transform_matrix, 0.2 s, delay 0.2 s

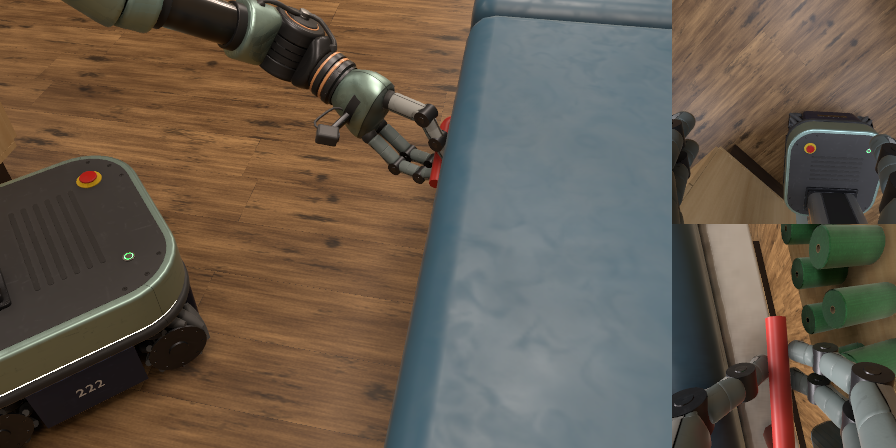R 487 -501 572, 36 -86 -36, -10 35 -93, 8, tips 0 -17 145, 12 10 146, -12 6 146. L 432 238 720, 0 0 -100, 0 -100 0, 126, tips 0 75 145, 12 -74 147, -12 -74 147. Camera 93 -958 1078, 34 61 -71, 85 -52 -4
right matrix: -0.928 -0.101 0.358 0.487 -0.369 0.351 -0.860 -0.501 -0.039 -0.931 -0.364 0.572; gripper: 0.008; thumb: 0.000 -0.017 0.145; index: 0.012 0.010 0.146; middle: -0.012 0.006 0.146
left matrix: 1.000 0.001 0.000 0.432 0.001 -1.000 0.001 0.238 0.000 -0.001 -1.000 0.720; gripper: 0.126; thumb: 0.000 0.075 0.145; index: 0.012 -0.074 0.147; middle: -0.012 -0.074 0.147

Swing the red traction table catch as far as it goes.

right matrix: -0.899 0.120 0.422 0.491 -0.302 0.527 -0.794 -0.494 -0.318 -0.841 -0.437 0.554; gripper: 0.000; thumb: 0.000 -0.001 0.138; index: 0.012 0.000 0.141; middle: -0.012 -0.003 0.141
left matrix: 1.000 0.001 0.001 0.433 0.001 -1.000 0.001 0.238 0.001 -0.001 -1.000 0.720
